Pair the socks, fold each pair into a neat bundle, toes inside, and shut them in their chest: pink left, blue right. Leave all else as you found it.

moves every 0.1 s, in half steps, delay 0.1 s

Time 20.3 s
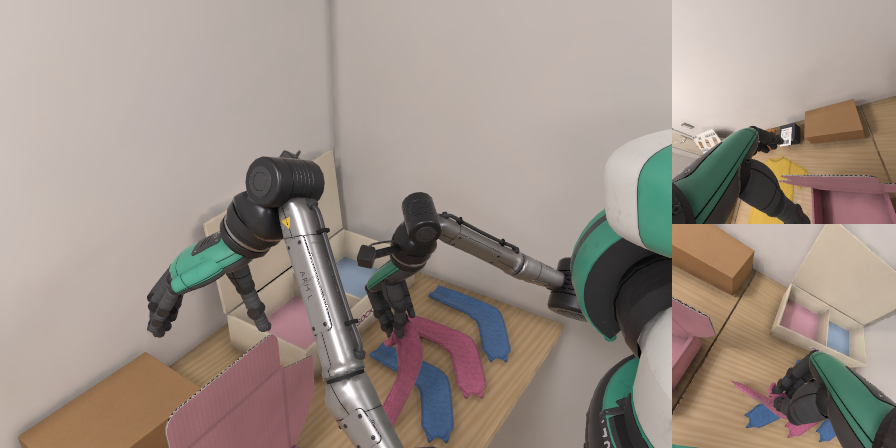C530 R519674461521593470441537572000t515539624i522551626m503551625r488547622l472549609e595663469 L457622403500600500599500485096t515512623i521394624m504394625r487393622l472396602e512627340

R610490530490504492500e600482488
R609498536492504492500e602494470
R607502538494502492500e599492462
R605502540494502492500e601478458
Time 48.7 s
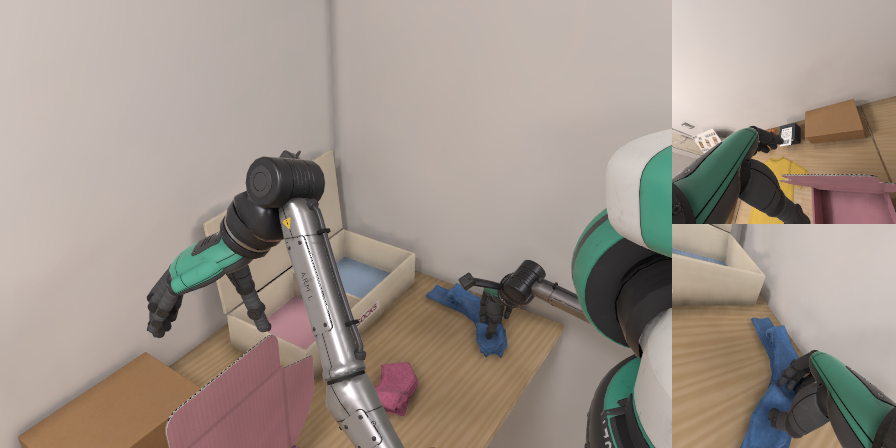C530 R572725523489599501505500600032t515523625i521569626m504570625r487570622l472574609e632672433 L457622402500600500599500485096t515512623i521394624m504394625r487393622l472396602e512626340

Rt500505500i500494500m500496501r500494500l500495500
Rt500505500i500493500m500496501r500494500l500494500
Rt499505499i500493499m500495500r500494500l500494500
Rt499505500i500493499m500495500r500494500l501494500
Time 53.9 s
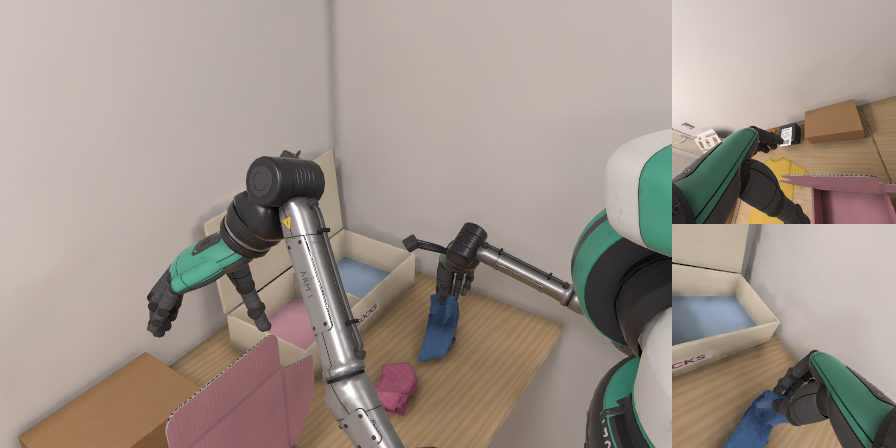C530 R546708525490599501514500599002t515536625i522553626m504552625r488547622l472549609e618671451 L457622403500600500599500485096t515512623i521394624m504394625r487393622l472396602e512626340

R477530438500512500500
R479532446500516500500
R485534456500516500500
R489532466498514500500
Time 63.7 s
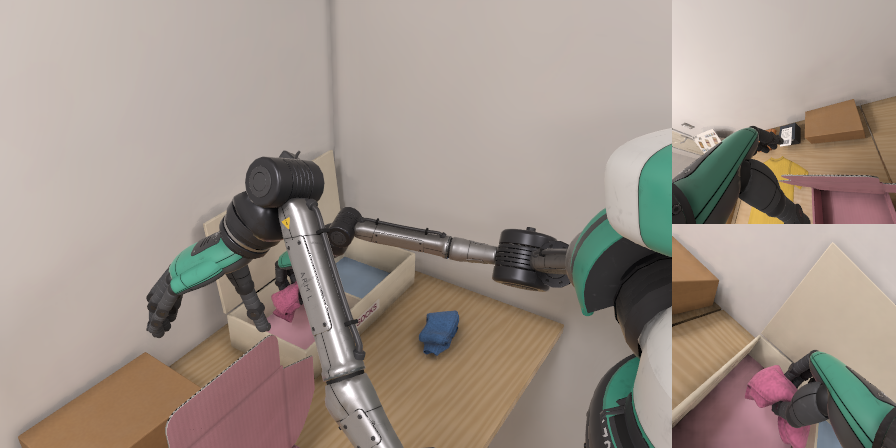C530 R469702520494600502413494549009t515533625i520559625m504555626r487550622l472551609e571652474 L457622403500600500599500485096t515512623i521394624m504394625r487393622l472396602e512626340

R498572496
R498566496
R500556498
R502534500
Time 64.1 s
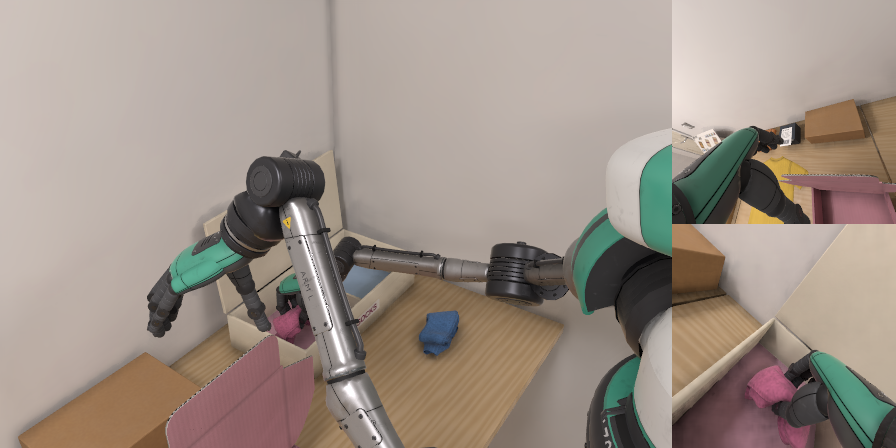C530 R468718520494600503413493549009t515533625i520559625m504555626r487550622l472551609e567656469 L457622403500600500599500485096t515512623i521394624m504394625r487393622l472396602e512626340

hold
R500500500
hold
hold
R500498500t500499500i501502501m499501500r500504501l499504501
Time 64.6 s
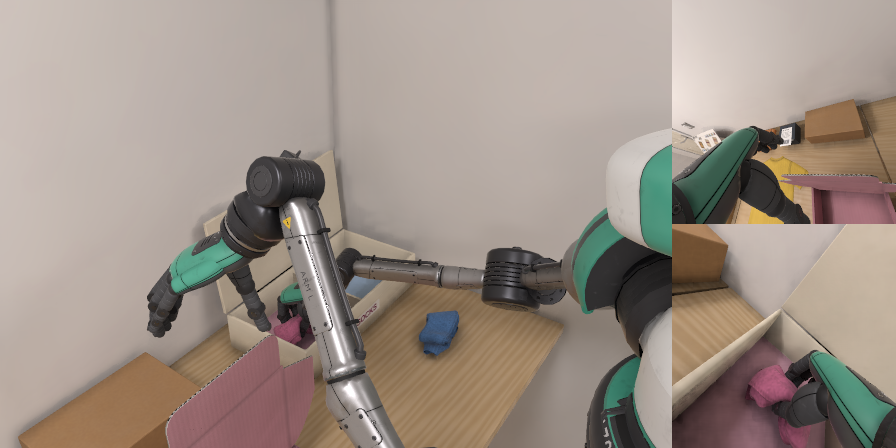C530 R469722520494600503413493549009t515533625i520559625m504555626r487550622l472551609e565656468 L457622403500600500599500485096t515512623i521394624m504394625r487393622l472396602e512626340

R500496500t499483502i501518503m499520502r499520504l496521503
R500494500t500465500i500533502m500534501r498540502l498540499
R500494500t500462498i500535499m500542498r500541499l501537496
Ri500525497r502527497l502524494
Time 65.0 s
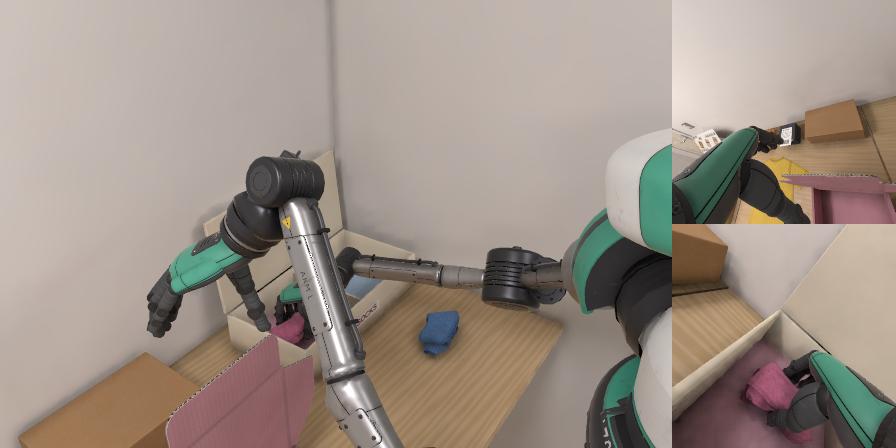C530 R468722520494600503413493549058t515510627i521584628m504581628r485579626l468582611e565656468 L457622403500600500599500485096t515512623i521394624m504394625r487393622l472396602e512626340

R500494500r502514497l502514494
R500484500r501508498l502508496
R502468500
R502444502
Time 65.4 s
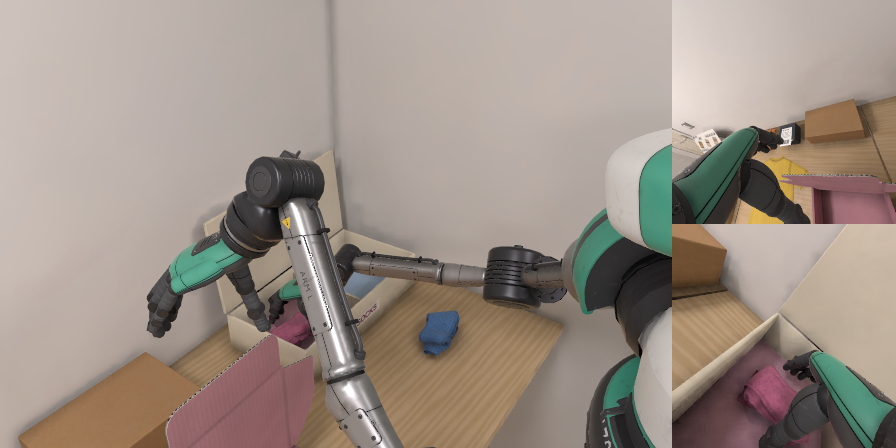C530 R468719520494600503413493549095t515492624i521602626m503602625r488601622l472600605e566656469 L457622403500600500599500485096t515512623i521394624m504394625r487393622l472396602e512626340

R504420502
R506404502
R514406500
R544428497
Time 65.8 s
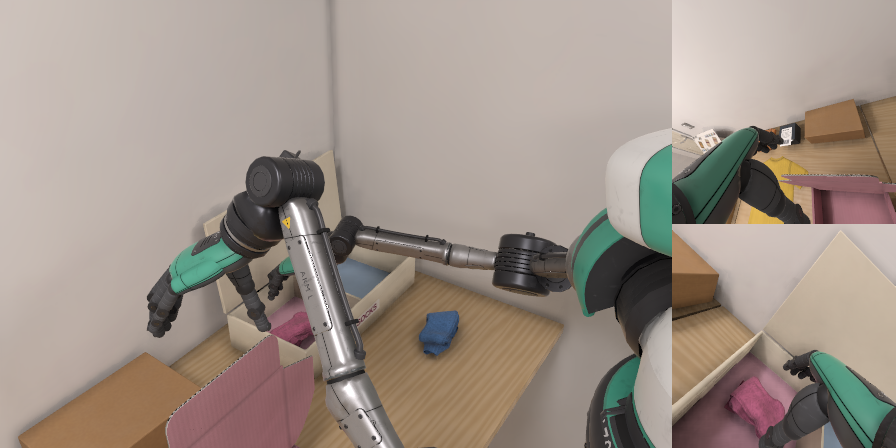C530 R469702520494600504413493549096t515491624i521602626m503602625r488603622l472600605e571653473 L457622403500600500599500485096t515512623i521394624m504394625r487393622l472396602e512626340

R576456493498498498500
R596486494498496496500
R602504492496494496500e602474520
R604514490e600492502
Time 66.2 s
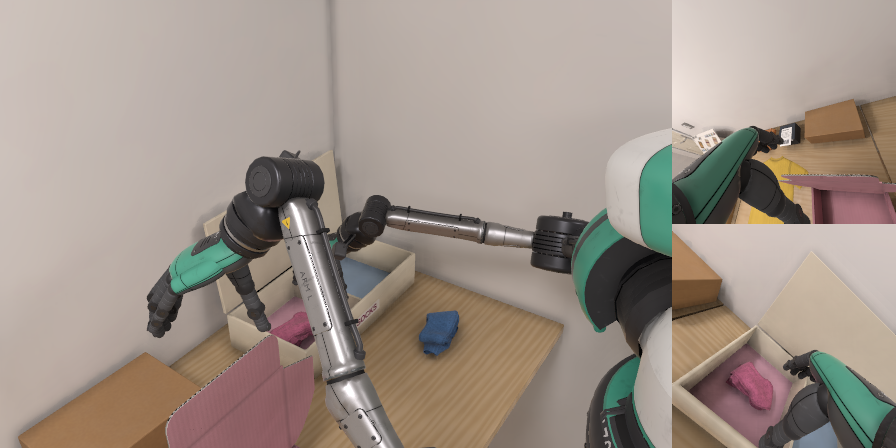C530 R486694519495600503412494548096t515491624i521602626m503602625r488603622l472600605e588647480 L457622403500600500599500485096t515512623i521394624m504394625r487393622l472396602e512626340

R606516492498496496500e596506486
R608516494498496496500e592516473
R608518494496496496500
R608520496496496496500
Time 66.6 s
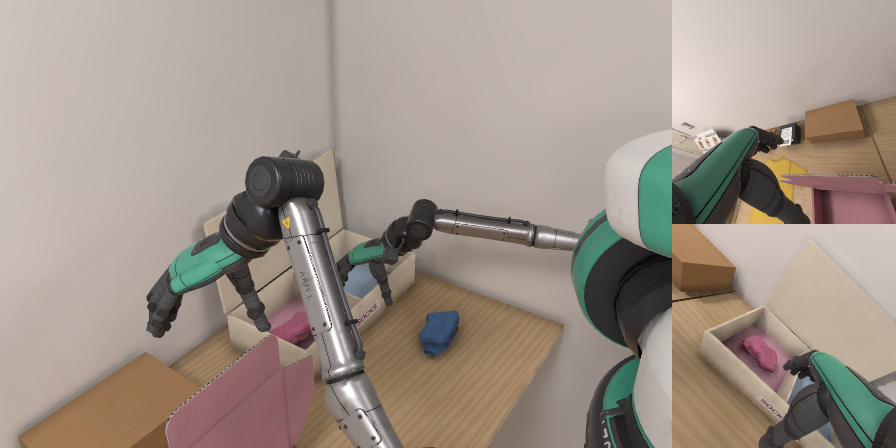C530 R508697517496600502411496545096t515491624i521602626m503602625r488603622l472600605e609648477 L457622403500600500599499485096t515512623i521394624m504394625r487393622l472396602e512626340

R604518498498496496500
R606518496498496496500
R604522496498496496500
R590534495498498496500
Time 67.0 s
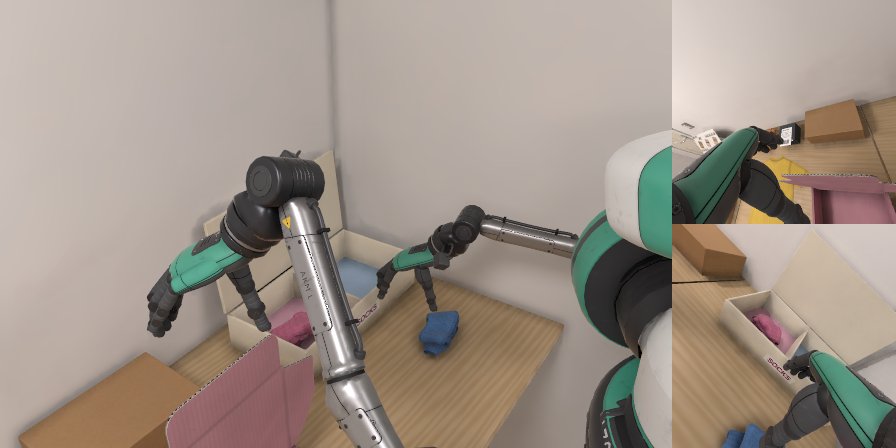C530 R530701516498600500409498542096t515491624i521602626m503602625r488603622l472600605e625652467 L457622403500600500599500485096t515512623i521394624m504394625r487393622l472396602e511626340

R570548495498498496500
R542558497
R520560498e504506490
R506558500
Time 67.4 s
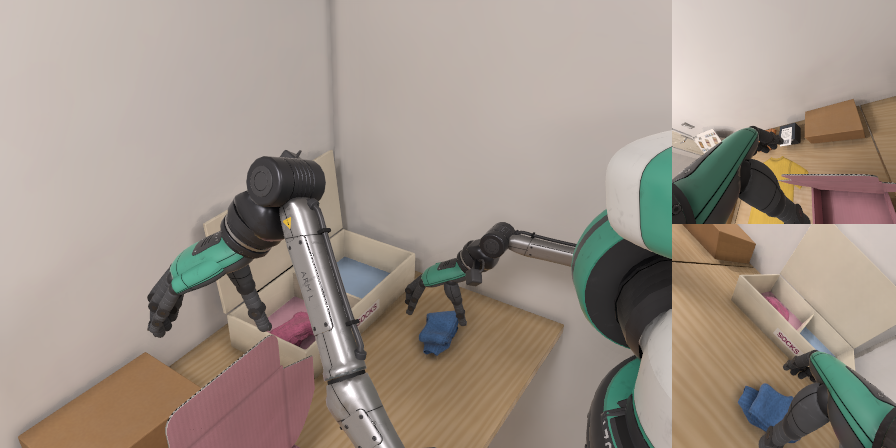C530 R543711515500600499409500541096t515491624i521602626m503602625r488603622l472600605e634654459 L457622403500600500599500485096t515512623i521394624m504394625r487393622l472396602e512627340

R502556500
R500552498
R500546498
R500526498
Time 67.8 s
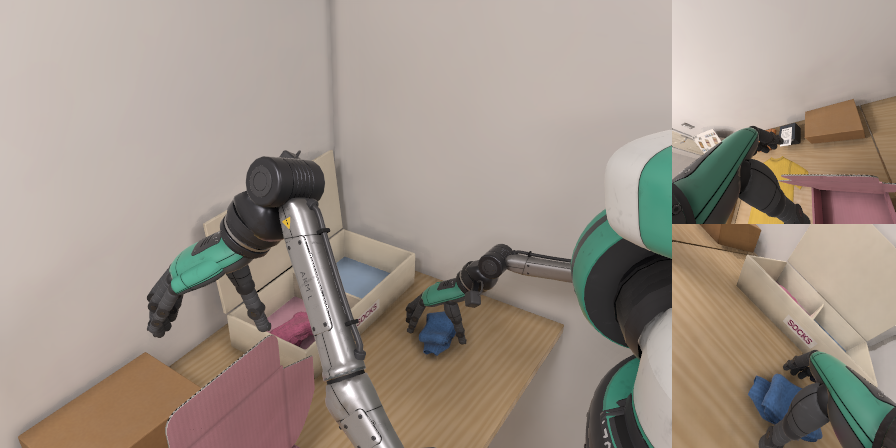C530 R543723515500600499409500541096t515491624i521602626m503602625r488603622l472600605e632656458 L457622403500600500599500485096t515512623i521394624m504394625r487393622l472396602e512627340

R500508498
hold
R500500500
Rt500503500i500497500m501497500r500498500l500497501
Rt500509500i500492500m501492500r500492500l500493503
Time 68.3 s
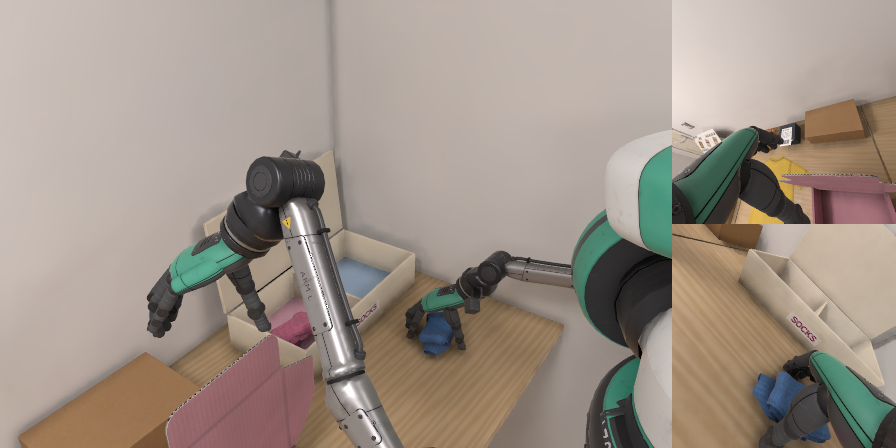C530 R543725514500600500409500541096t515491624i521602626m503602625r488603622l472600605e631657458 L457622403500600500599500485096t515512623i521394624m504394625r487393622l472396602e512626340

Rt500512500i500489500m500488500r500488500l500489504
Rt500512500i500490500m500488500r500488500l499488502
Rt500512500i500489500m500488500r500488500l499489500
Rt500513500i500489500m500488500r500488500l500492499
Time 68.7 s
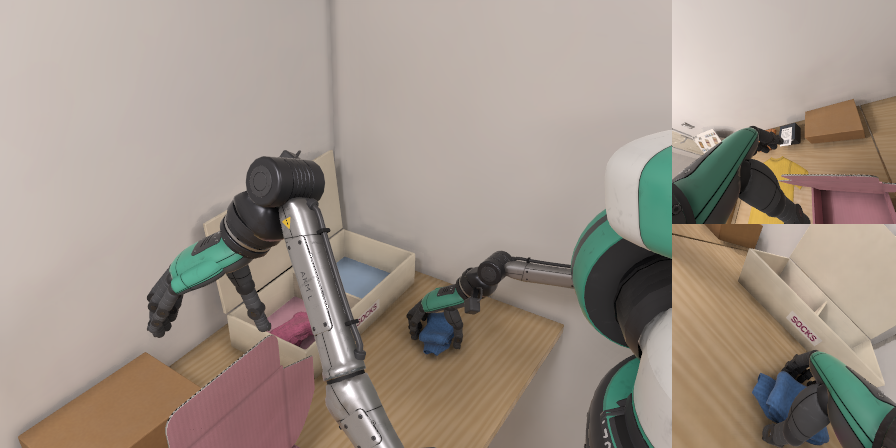C530 R543726514500600500409500541072t515504624i521590626m504590625r488591622l473586610e631657458 L457622403500600500599500485096t515512623i521394624m504394625r487393622l472396602e512626340

Rt500512500i500490500m500488500r500488500l500491499
Rt500510500i500489500m500488500r500488500l500488500
Rt500509500i500488500m500488500r500488500l500488500
Rt500510500i500487500m500488500r500488500l500488500
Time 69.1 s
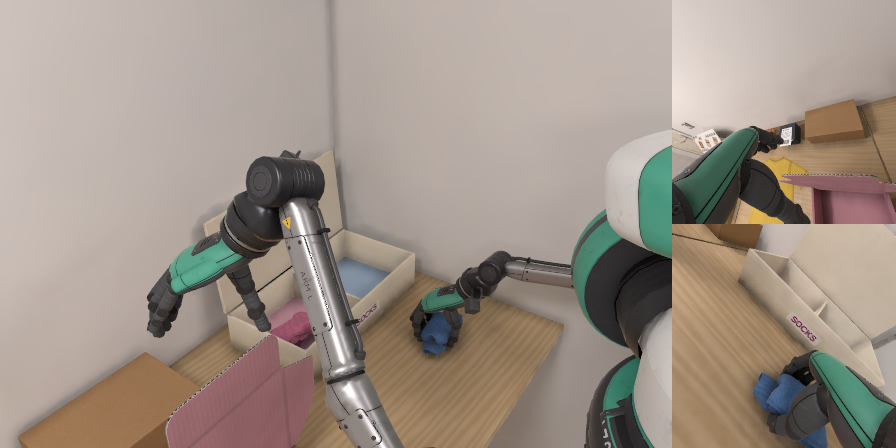C530 R543726514500600500409500541043t515518624i521577626m504575625r488576622l472573609e631657458 L457622403500600500599500485096t515512623i521394624m504394625r487393622l472396602e512626340

Rt500510500i500486500m500488500r500488500l500495500
Rt500511500i500493500m500494500r500494500l500495500
Rt500510500i500493500m500494500r500494500
Rt500504500
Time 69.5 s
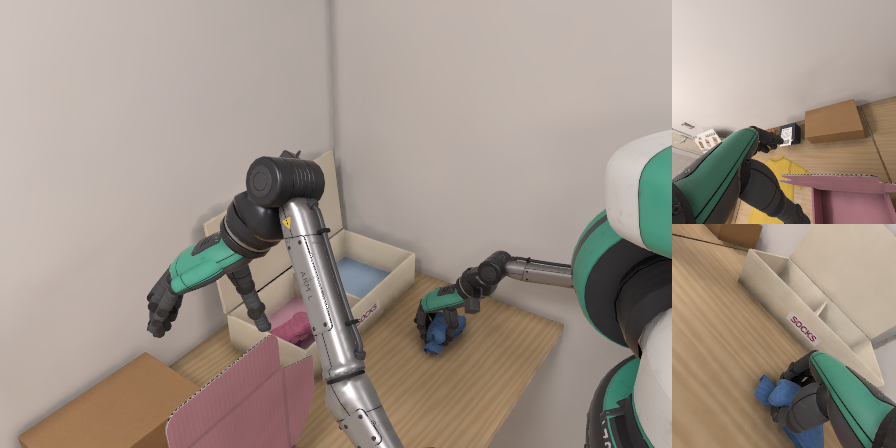C530 R543725514500600500409500541017t515529625i521561626m504561626r488562622l472562609e631657458 L457622403500600500599500485096t515512623i521394624m504394625r487393622l472396602e512626340

Rt501506498i499494498m500497499r500495500l500497500
Rt502521492i499486495m500493497r500492500l500493500
Rt503527488i499484493m500492496
Rt502521491i499487495m500494497
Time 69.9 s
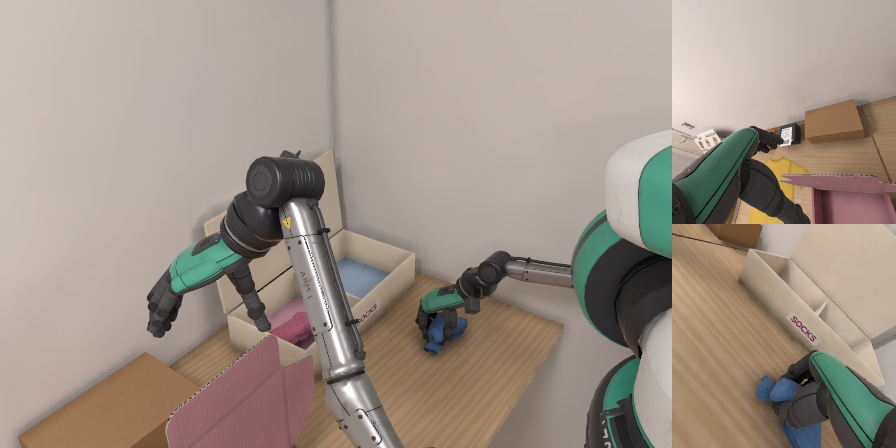C530 R543726514500600500409500541004t516538623i521556625m504557625r487556622l472558609e631657458 L457622403500600500599500485096t515512623i521394624m504394625r487393622l472396602e512627340

Rt502519493i499489496m500495498
R500482500t501515494i499490496
R500458500t501513495i500491497m501496499
R496430502t501509497i500493498m501497499r500499499l500499500
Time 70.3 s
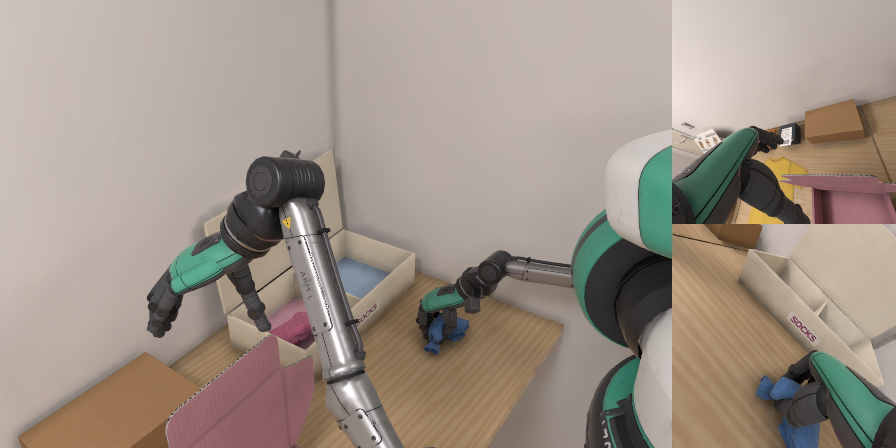C530 R543724514500600500409500541003t516539623i521556625m503557625r487552622l472553609e632657458 L457622403500600500599500485096t515512623i521394624m504394625r487393622l472396602e512627340

R494410502t500506498i500494498m500498499
R488402506t500504499i499495499m500498500
R482402514t500503499i499496499
R480414516t500502500i499497500m500499500
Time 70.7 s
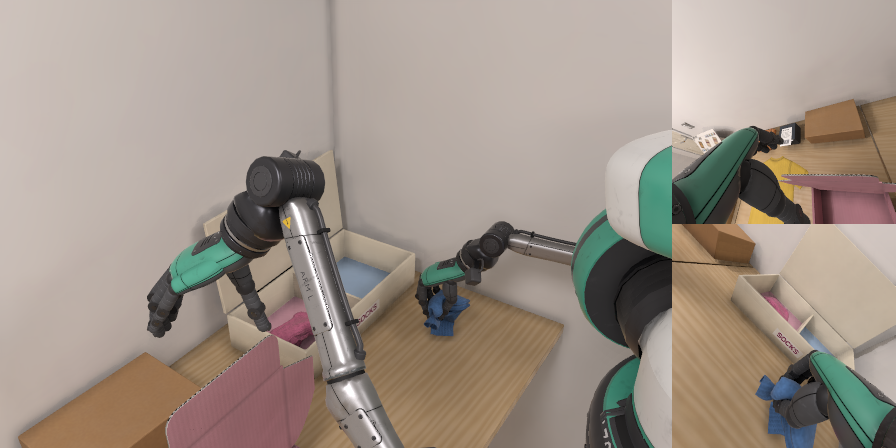C530 R542707515500600500409500541004t516537624i521556625m504557625r487551621l472553609e634653460 L457622403500600500599500485096t515512623i521394624m504394625r487393622l472396602e512626340

R482432514r500499500
R490458510l500499500
R496482504m500499500r500498500
hold
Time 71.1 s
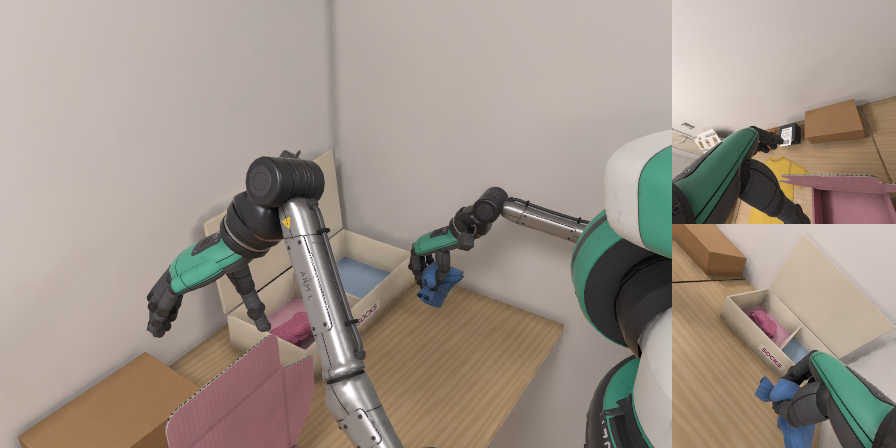C530 R538692518500600500409500541005t515536625i521555626m504556625r487550621l472552609e631650464 L457622403500600500599500485096t515512623i521394624m504394625r487393622l472396602e512626340

Rt500503500l501499500
hold
Rm500498499
Ri500497499r500499500l500499500
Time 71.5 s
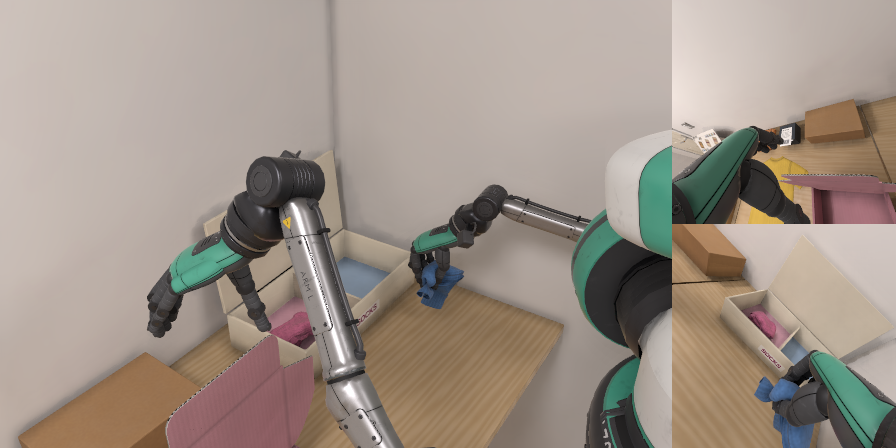C530 R538692518500600499409500541005t515536625i521555626m504556626r487549621l473551609e631649465 L457622403500600500599500485096t515512623i521394624m504394625r487393622l472396602e512627340

hold
Rm500498500l500499500
hold
hold
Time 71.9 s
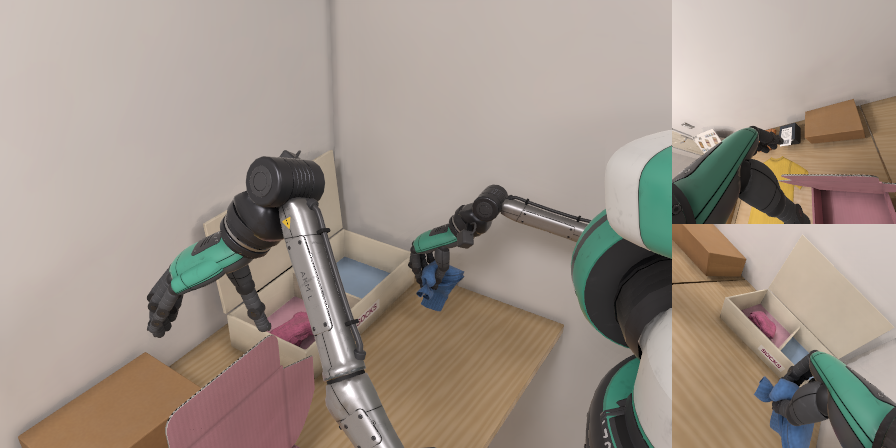C530 R538692518500600500409500541005t515536625i521555626m504556625r487548622l472550609e631650465 L457622403500600500599500485096t515512623i521394624m504394625r487393622l472396602e512626340

Rt500504499i500497499r500499500
Rl500499500
hold
hold
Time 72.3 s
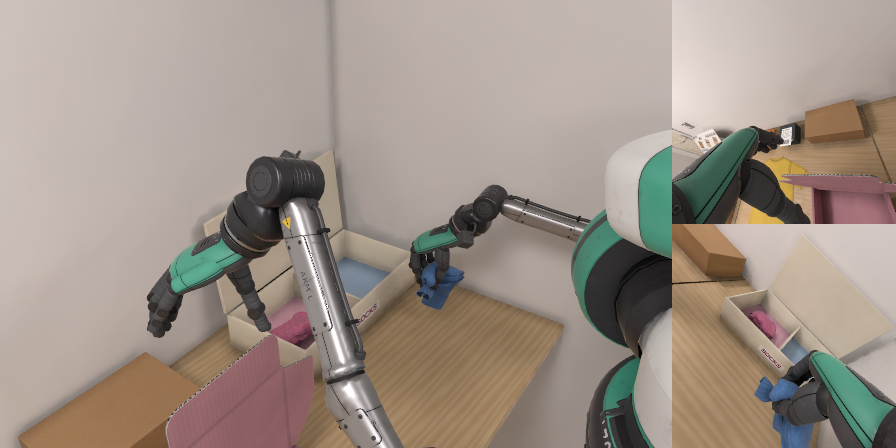C530 R538692518500600500409500541005t515535625i521555626m504555626r487548622l472550609e631650465 L457622403500600500599500485096t515512623i521394624m504394625r487393622l472396602e512626340

hold
hold
R500498500e492518492
Re480544480
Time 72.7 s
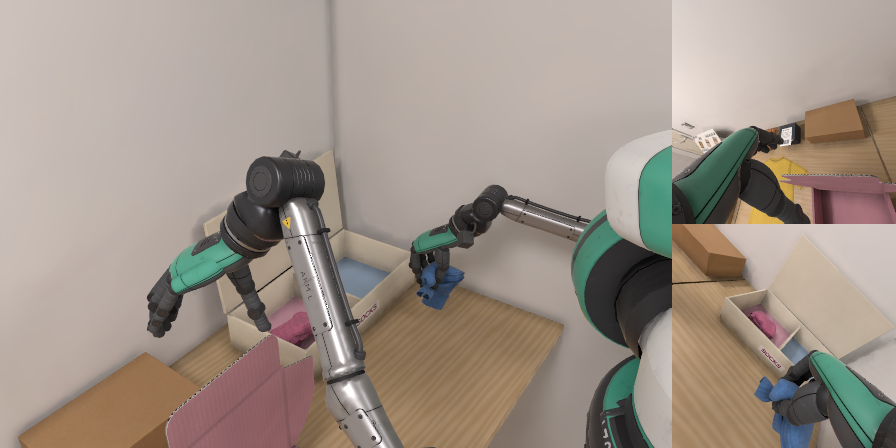C530 R538692518500600500409500541005t515535625i521555626m504555626r487548622l472549609e631650465 L457622403500600500599500485096t515512623i521394624m504394625r487393622l472396602e512626340

Re470556474
Re466558471
Re462556471
Re456552471
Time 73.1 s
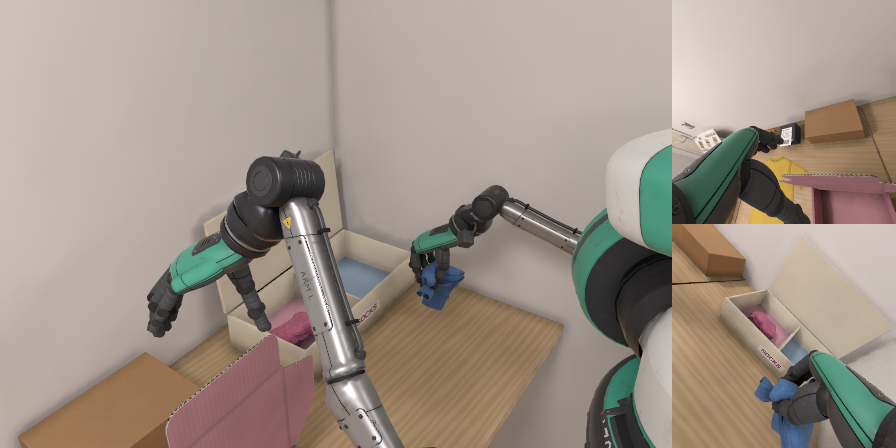C530 R538692518500600500409500541005t515536625i521555626m504555626r487548622l472549609e626660460 L457622403500600500599500485096t515512623i521394624m504394625r487393622l472396602e512626340

Re452548471
R496492502e452538479
R482474508502504500500e460516503
R466454515502508502500
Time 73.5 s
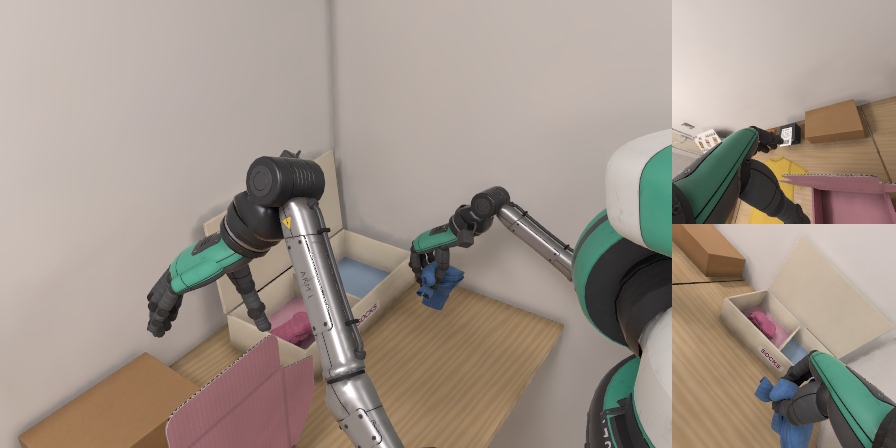C530 R538691518500600499409500541005t515536625i521555626m504555626r487548622l472549609e616670454 L457622403500600500599500485096t515512623i521394624m504394625r487393622l472396602e512626340

R454442523502512502500
R444444529502514502500
R431456537502514502500
R421472541502514504500
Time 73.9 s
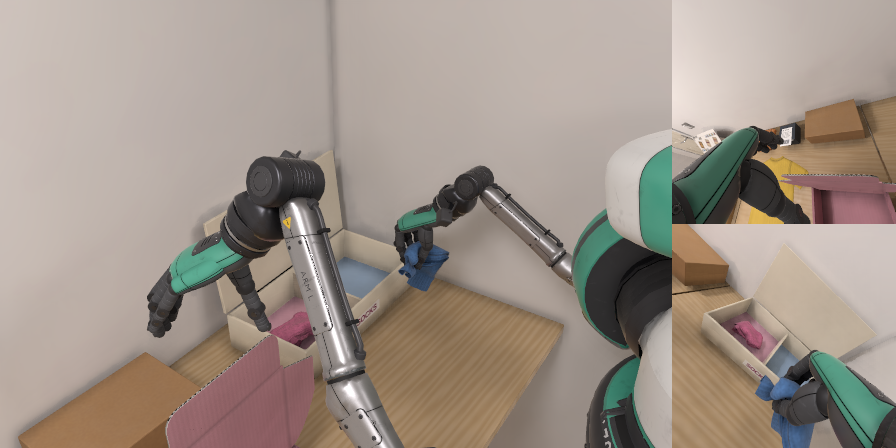C530 R528681523498600501412498548005t515536625i521555626m504555626r487548622l472549609e608667462 L457622403500600500599500485096t515512623i521394624m504394625r487393622l472396602e512626340

R415486543504514504500
R413498541504514504500
R413502539504512504500
R413502539504512504500
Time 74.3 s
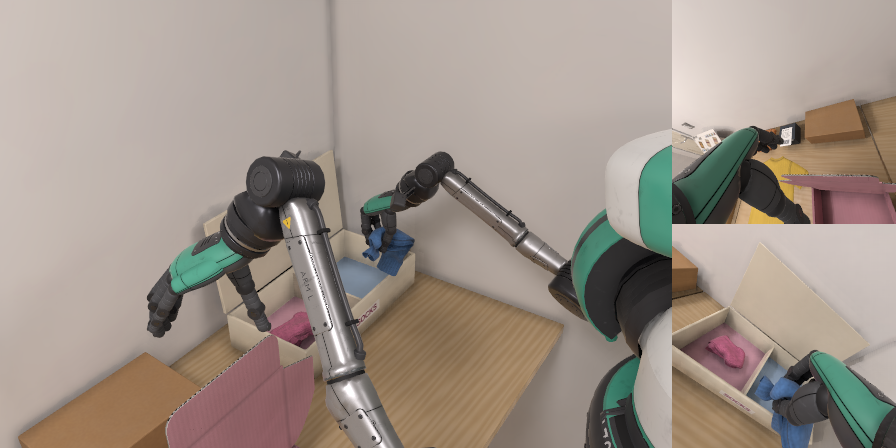C530 R511677532497600502418496557005t515536625i521555626m504555626r487548622l472549609e595660471 L457622403500600500599500485096t515512623i521394624m504394625r487393622l472396602e512626340

R413502541504514504500
R417510539504514506500
R427528533504510506500
R444546523504508504500
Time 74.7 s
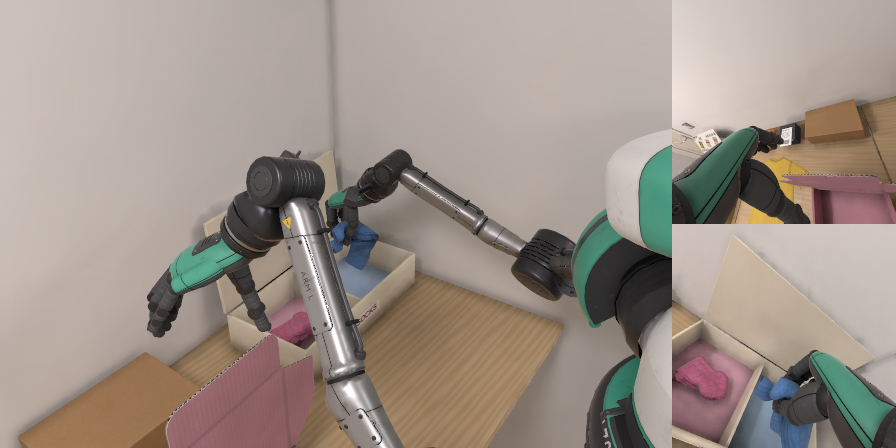C530 R493678541495600504424494564004t515536625i521555626m504555626r487548622l472549609e579653475 L457622403500600500599500485096t515512623i521394624m504394625r487393622l472396602e512626340

R468560513
R486566506502502502500
R498570502
R506566504
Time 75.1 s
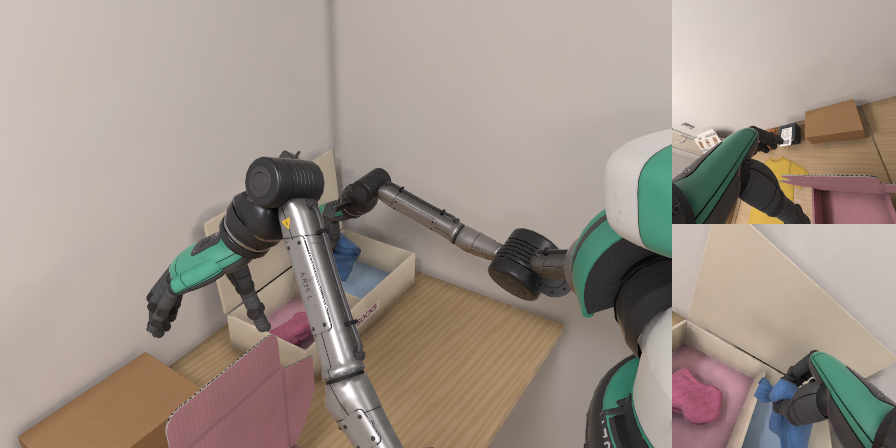C530 R485690545494600505426492567004t515536625i521555626m504555626r487548622l472549609e571653473 L457622403500600500599500485096t515512623i521394624m504394625r487393622l472396602e512626340

R516556512
R522542522502500500500
R526534528504500500500
R528530530
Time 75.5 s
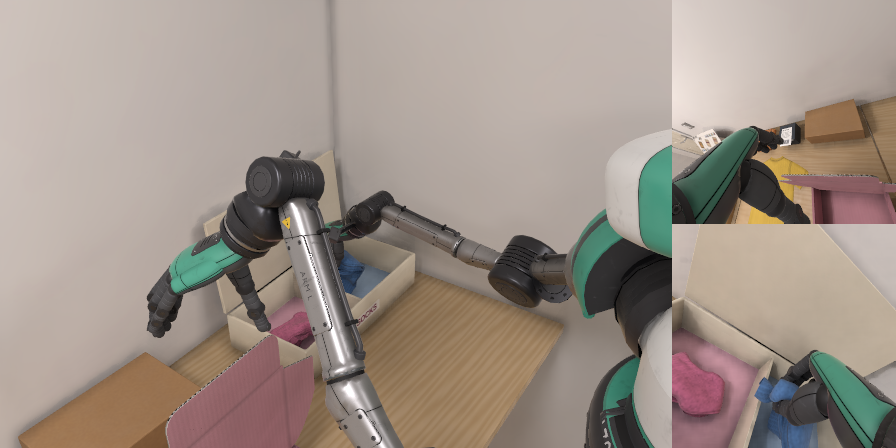C530 R488702548494600506426491567004t515536625i521555626m504555626r487548622l472549609e571655472 L457622403500600500599500485096t515512623i521394624m504394625r487393622l472396602e512626340

R528530528506502500500
R528530528508502500500
R528532526508500498500
R528530528510500496500
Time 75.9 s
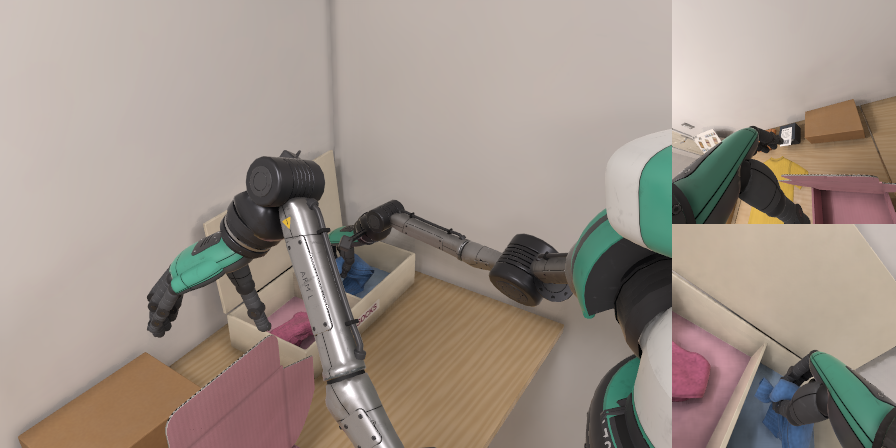C530 R493709554494599510427489567004t515536625i521555626m504555626r487548622l472549609e571654472 L457622403500600500599500485096t515512623i521394624m504394625r487393622l472396602e512626340

R528530528510502496500
R526532526510502496500
R522530524512502496500
R518530518510502496500
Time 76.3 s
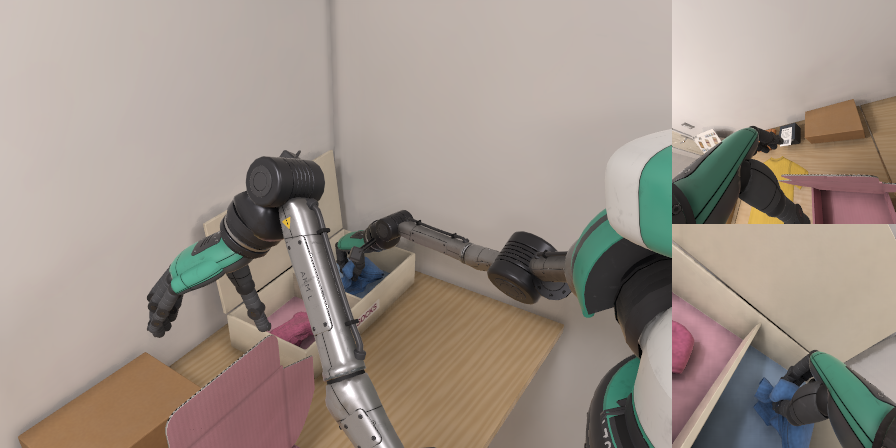C530 R499715561496599516427486567004t515536625i521555626m504555626r487548622l472549609e570653473 L457622403500600500599500485096t515512623i521394624m504394625r487393622l472396602e512626340

R512530512506502496500
R504526506
R500514502
R500502500502500500500
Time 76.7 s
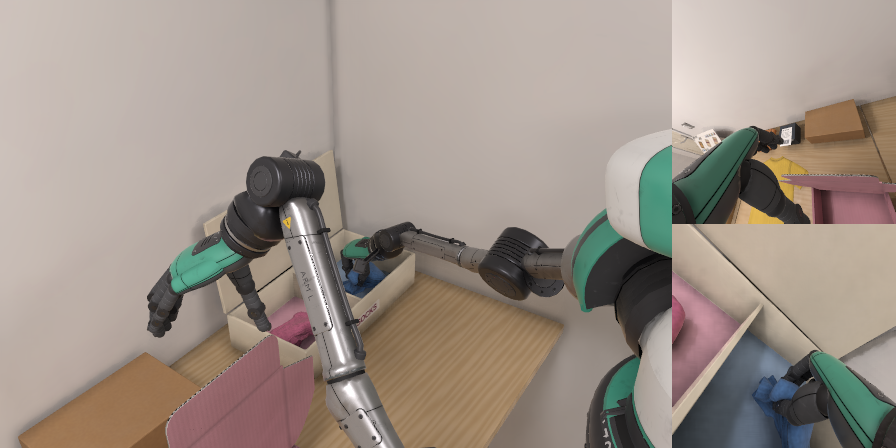C530 R502722564499598521427485567004t515536625i521555626m504555626r487548622l472549609e566651473 L457622403500600500599500485096t515512623i521394624m504394625r487393622l472396602e512626340

hold
hold
Rt500502499i500498499m500500499r500501500l499502500
R502498500t500492500i501510501m500511501r499514503l496511503
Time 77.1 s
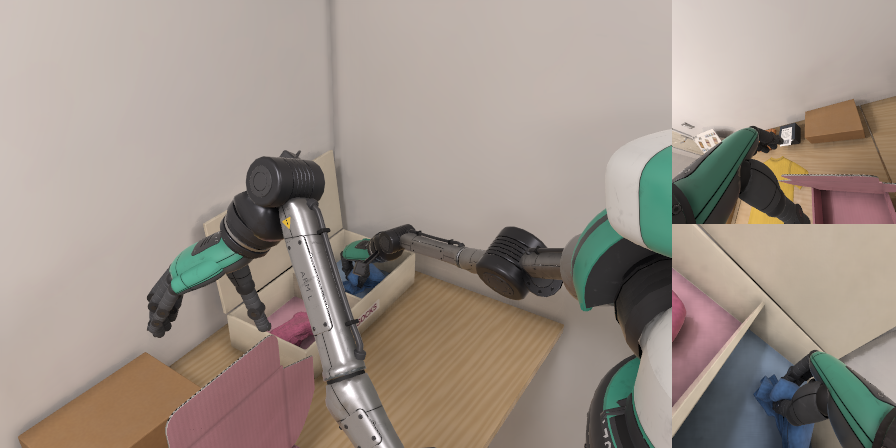C530 R502722564499598522427484567004t515536625i521555626m504555626r487548622l472549609e566651472 L457622403500600500599500485096t515512623i521394624m504394625r487393622l472396602e512626340

R500496500t500476500i500527501m500527501r499532502l497533502
R500494500t500469499i500529500m500529500r500538500l500538499
R500494500t500475499i499523499r501526498l504527496
R502494500i500514498m500513498l503513497
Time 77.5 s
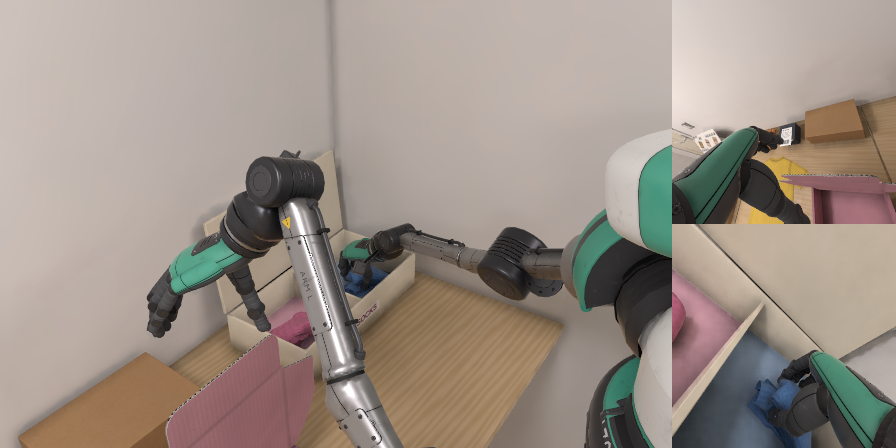C530 R502722564499598522427484567047t515516625i521578627m504578627r486577624l469579612e566651472 L457622403500600500599500485096t515512623i521394624m504394625r487393622l472396602e512626340

R500484498r501506499l502506498
R500470498
R500444500i500501500
R500422500
